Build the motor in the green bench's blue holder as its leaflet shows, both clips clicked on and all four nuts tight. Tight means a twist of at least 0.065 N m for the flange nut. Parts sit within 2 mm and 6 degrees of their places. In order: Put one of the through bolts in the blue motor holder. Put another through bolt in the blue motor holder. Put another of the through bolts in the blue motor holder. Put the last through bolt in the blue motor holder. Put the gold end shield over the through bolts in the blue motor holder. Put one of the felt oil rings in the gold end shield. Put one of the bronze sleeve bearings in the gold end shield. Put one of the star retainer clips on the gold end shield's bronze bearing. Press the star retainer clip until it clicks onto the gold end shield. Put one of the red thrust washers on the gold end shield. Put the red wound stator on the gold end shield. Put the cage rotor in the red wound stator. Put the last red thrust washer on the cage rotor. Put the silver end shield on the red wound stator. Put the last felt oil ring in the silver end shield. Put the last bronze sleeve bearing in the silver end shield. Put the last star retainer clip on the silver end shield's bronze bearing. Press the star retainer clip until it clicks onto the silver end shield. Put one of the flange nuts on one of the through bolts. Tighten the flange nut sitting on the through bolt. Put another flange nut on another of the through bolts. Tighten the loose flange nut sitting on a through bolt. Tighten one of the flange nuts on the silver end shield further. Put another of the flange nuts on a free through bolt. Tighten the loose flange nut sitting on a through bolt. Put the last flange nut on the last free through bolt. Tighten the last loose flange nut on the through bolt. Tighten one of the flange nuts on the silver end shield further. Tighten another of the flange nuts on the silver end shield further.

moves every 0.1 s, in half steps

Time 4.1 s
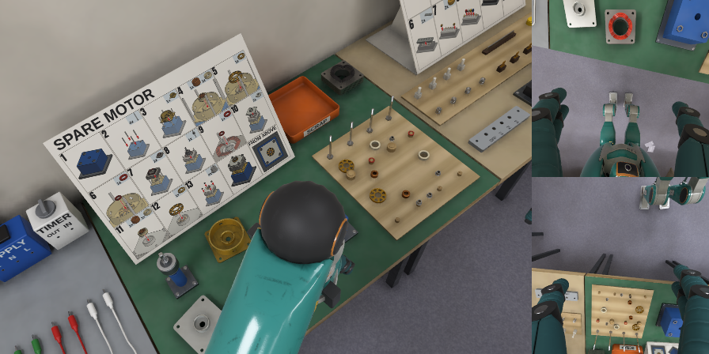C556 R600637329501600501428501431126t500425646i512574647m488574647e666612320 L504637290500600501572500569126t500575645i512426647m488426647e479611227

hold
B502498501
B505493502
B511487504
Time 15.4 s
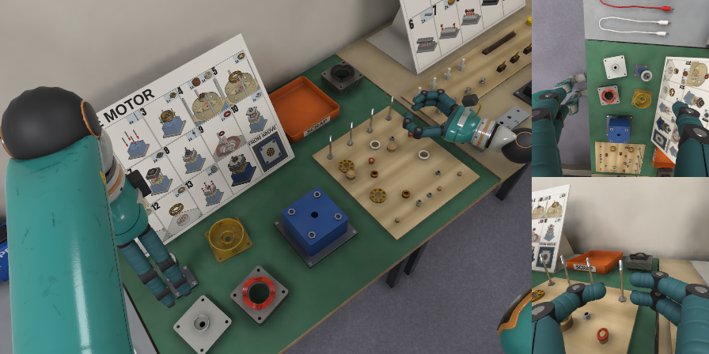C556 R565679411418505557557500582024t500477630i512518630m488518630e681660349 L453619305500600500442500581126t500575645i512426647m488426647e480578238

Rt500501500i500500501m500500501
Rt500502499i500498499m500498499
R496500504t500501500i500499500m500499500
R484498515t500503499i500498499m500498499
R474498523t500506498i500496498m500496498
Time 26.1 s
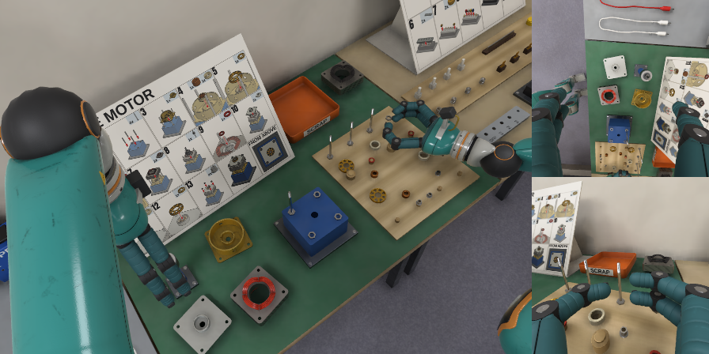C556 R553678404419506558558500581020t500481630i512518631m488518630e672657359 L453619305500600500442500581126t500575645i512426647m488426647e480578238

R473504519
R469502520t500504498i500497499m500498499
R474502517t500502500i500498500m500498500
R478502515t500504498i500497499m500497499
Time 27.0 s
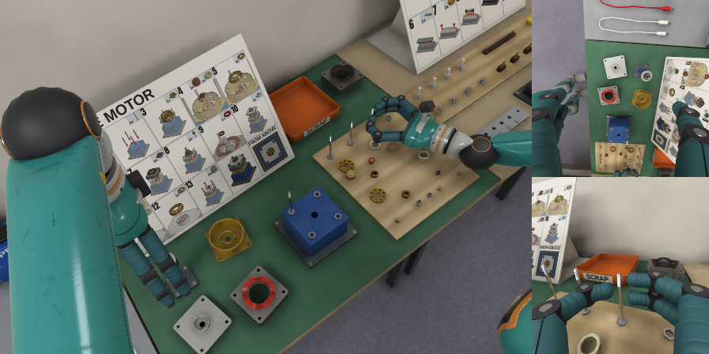C556 R545679410419505558558500581014t500484629i512515631m488515631e664659362 L453619305500600500442500581126t500575645i512426647m488426647e480578238

Rt500504500i500496500m500496500
Rt500505500i500495500m500495500
Ri500495500m500495500
Rt500504500i500495500m500495500
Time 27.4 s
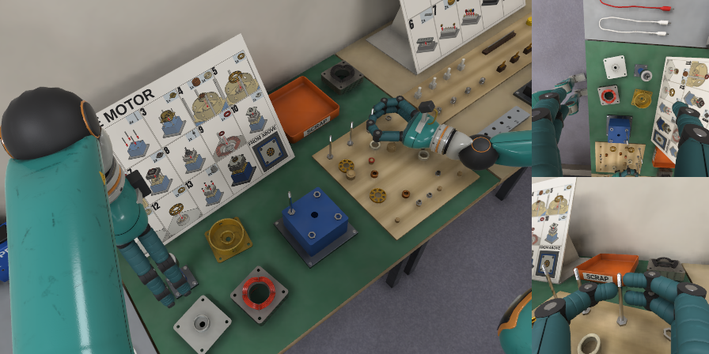C556 R544679410419505558558500581005t500488629i512510631m488511631e664659362 L453619305500600500442500581126t500575645i512426647m488426647e480578238

Rt500503500i500495500m500495500
Rt500503500i500495500m500495500
Rt500504500i500496500m500495500
Rt500502500m500497500
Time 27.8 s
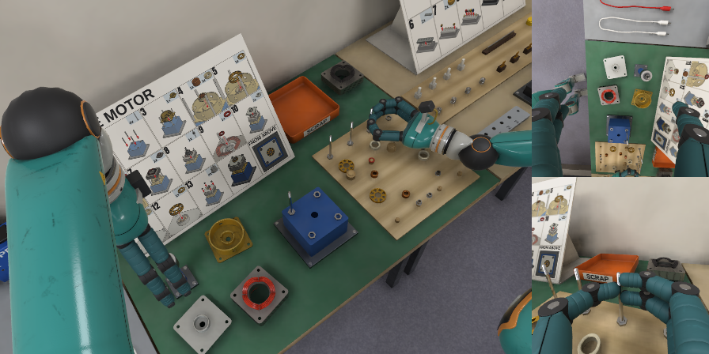C556 R544679410419505558558500581000t500491630i512506632m488507632e664659362 L453619305500600500442500581126t500575645i512426647m488426647e480578238

Rt500502498i500497498m500498498
Rt500505495i500495496m500496496
Rt500507494i500494495m500494495
R500498500
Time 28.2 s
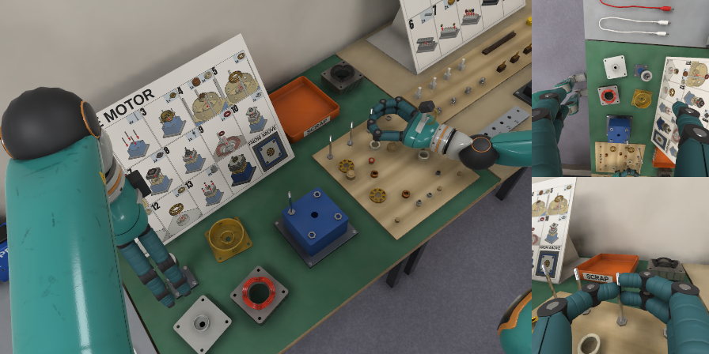C556 R544679410419505558558500581000t500490630i512506631m488506631e664659362 L453619305500600500442500581126t500575645i512426647m488426647e480578238

R500490500t500508494i500493496m500493496
R500480500
R501460499
R503440494
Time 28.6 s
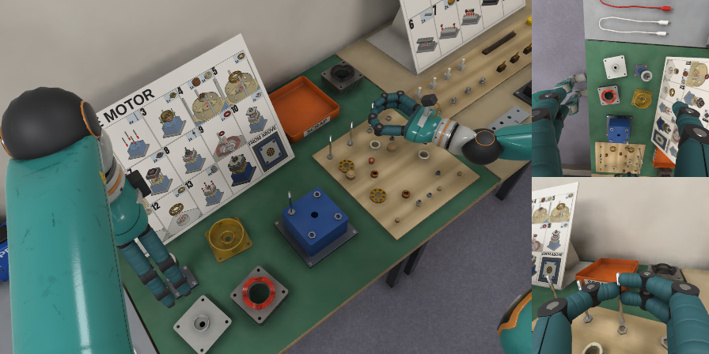C556 R545672409419505558558500581000t500490630i512506631m488506631e665656364 L453619305500600500442500581126t500575645i512426647m488426647e480578238

R499426486500498500500
R493424472500492500500
R476444446501474501500
R460472424501458501500
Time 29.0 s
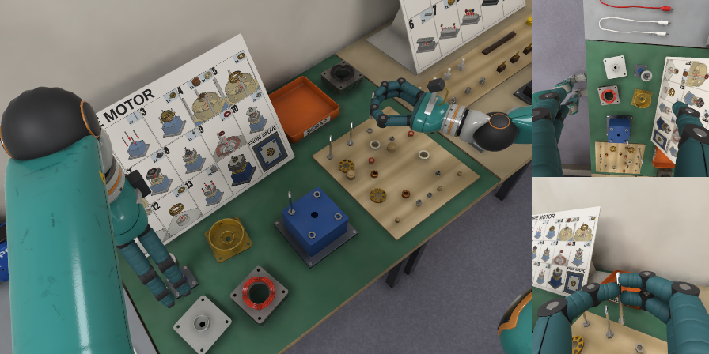C556 R541659400412505547547500588000t500491630i512506631m488506631e667645370 L453619305500600500442500581126t500575645i512426647m488426647e480578238

R453492415500452503500
R450498412500452503500
R448500414500452503500
R448500414500452503500
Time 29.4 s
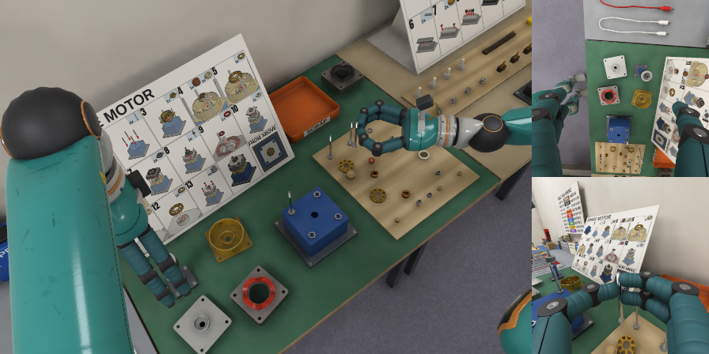C556 R530658380401503513513500599000t500491629i512506631m488507631e663647370 L453619305500600500442500581126t500575645i512426647m488426647e480578238

R448500411500452503500
R447500412499452501500
R447500412499452501500
R447500412500454503500
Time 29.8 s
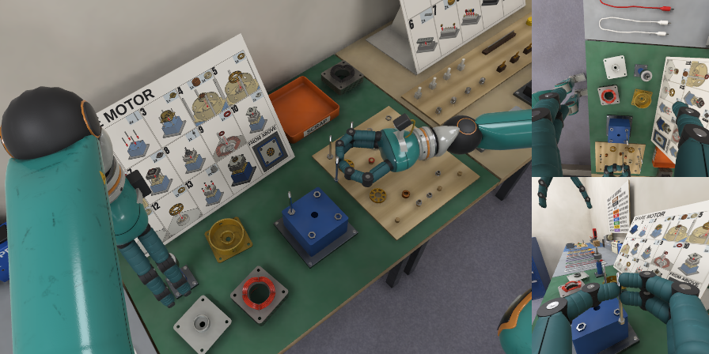C556 R519658360403501478478500597000t500491629i512506631m488507631e653655369 L453619305500600500442500581126t500575645i512426647m488426647e480578238

R448502411501454501500e425522503
R450502415501454501500e420512506
R458502430500466500500
R467508444500478500500
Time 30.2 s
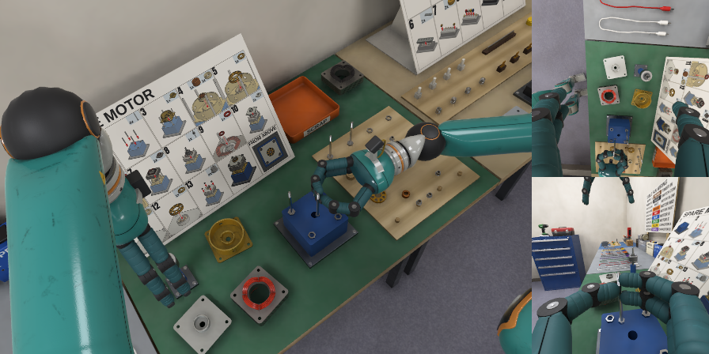C556 R510659343413500451451500587000t500491629i512506631m488507631e637659370 L453619305500600500442500581126t500575645i512426647m488426647e480578238

R478510456
R484512467
R490508481500500500500
hold
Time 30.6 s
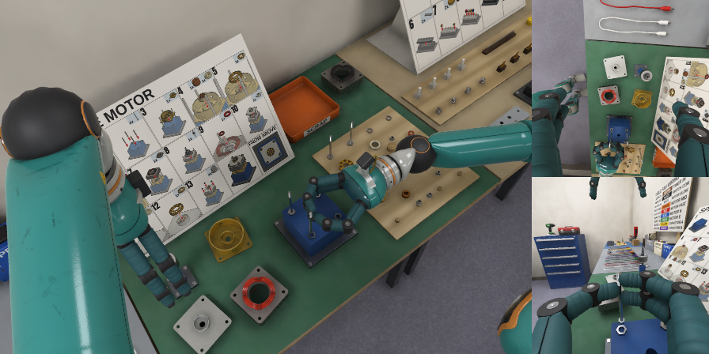C556 R507661337414500449449499586000t500491629i512506631m488507631e632661368 L453619305500600500442500581126t500575645i512426647m488426647e480578238

hold
hold
hold
R500506500499508499500
R500512500498514496500
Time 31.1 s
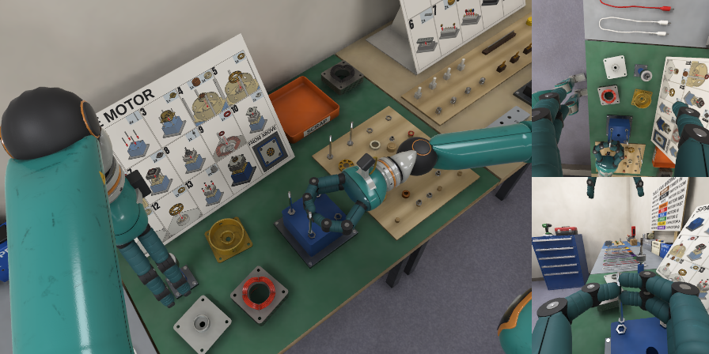C556 R507662337412501452452500588000t500491629i512506631m488507631e632661368 L453619305500600500442500581126t500575645i512426647m488426647e480578238

R501514499497518495500
R500512497497516495500
R499510499500510497500
R499506501
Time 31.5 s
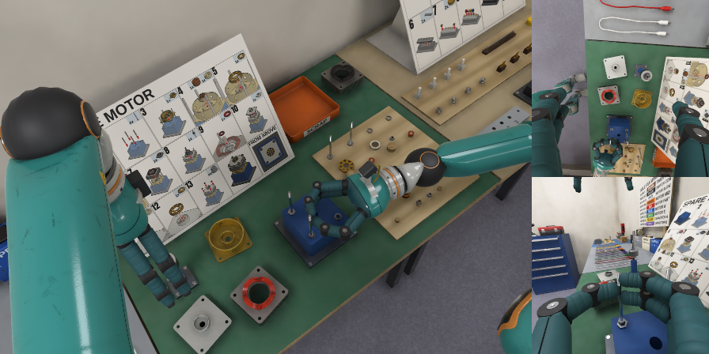C556 R506664337408503460461502592000t500491629i512506631m488507631e634659369 L453619305500600500442500581126t500575645i512426647m488426647e480578238

R500508500
R500510500
R500512500
R500512500
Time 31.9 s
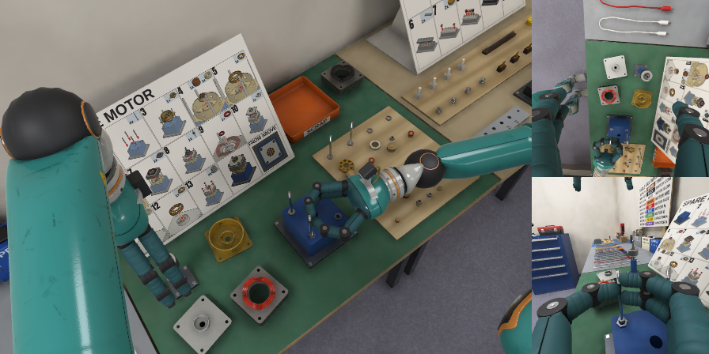C556 R506665337408503461461502592000t500491629i512506631m488507631e634660369 L453619305500600500442500581126t500575645i512426647m488426647e480578238

hold
hold
hold
hold
R500496500
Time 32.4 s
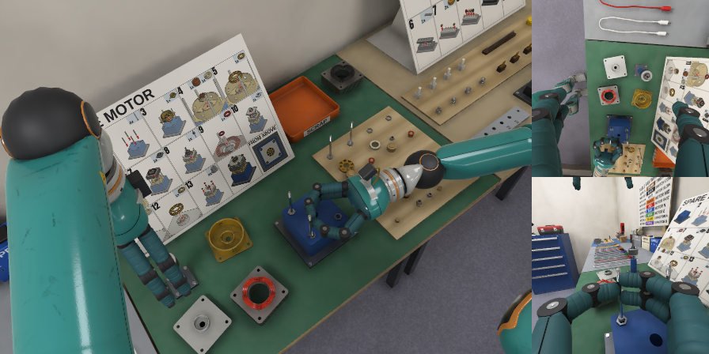C556 R506665337408503461461502592000t500491629i512506631m488507631e634661368 L453619305500600500442500581126t500575645i512426647m488426647e480578238

R500488500t500507496
R500480503
R501480501
R501488499
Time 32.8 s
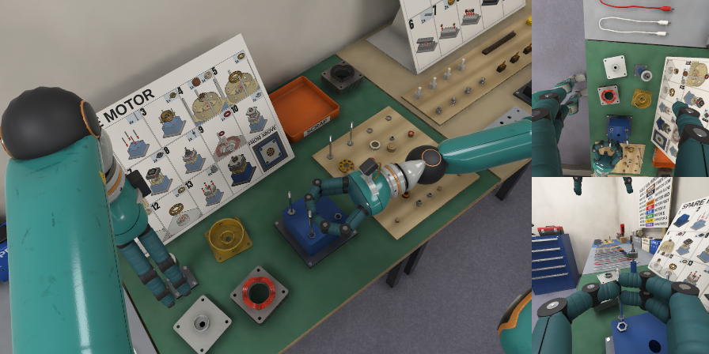C556 R506662337408503461461502592000t500491629i512506631m488506631e634658371 L453619305500600500442500581126t500575645i512426647m488426647e480578238

hold
hold
R497504500501502496500
R497510500504504493500
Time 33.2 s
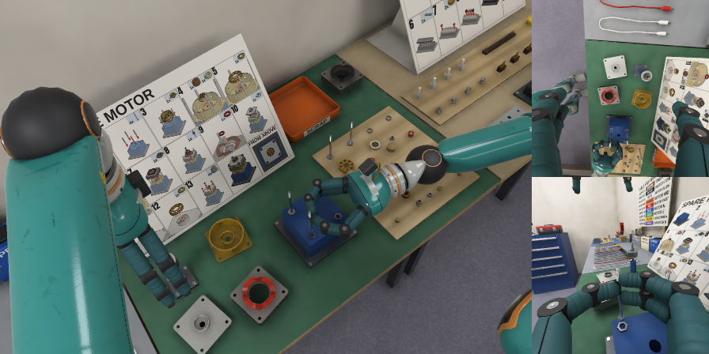C556 R506662337408505461462503592000t500491630i512506631m488506631e634656372 L453619305500600500442500581126t500575645i512426647m488426647e480578238

R499512499504504493500
R499514499504502493500
R500510500
R500506503
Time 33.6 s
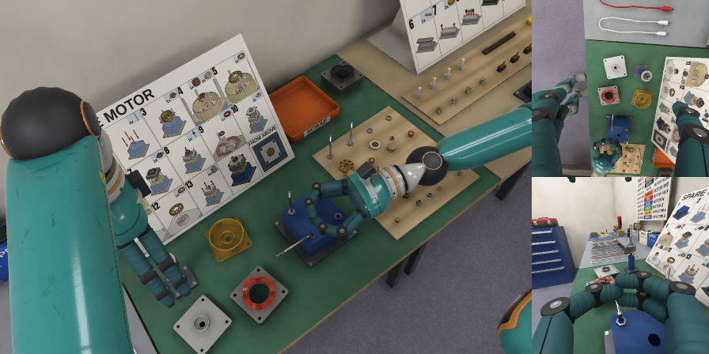C556 R506665337408509463463502593000t500495627i512502629m488502629e632650375 L453619305500600500442500581126t500575645i512426647m488426647e480578238

R500506500t500505498i500496498
R499506499m500496499
R500506500i500496498
R500506500
